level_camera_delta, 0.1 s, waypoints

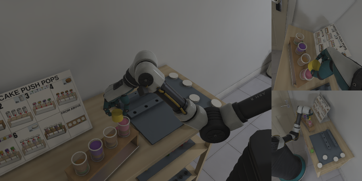R -66 559 530, 2 100 -1, -100 2 -8, 24, tips 15 20 125, 15 72 126, 7 45 65, -10 42 58, -22 41 53. Base. Camera 803, 0 65 76, 100 -1 0

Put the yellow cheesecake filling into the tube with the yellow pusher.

R476506471501488501485t501507499i501493499m500500500r500498501l501499501 B500500500
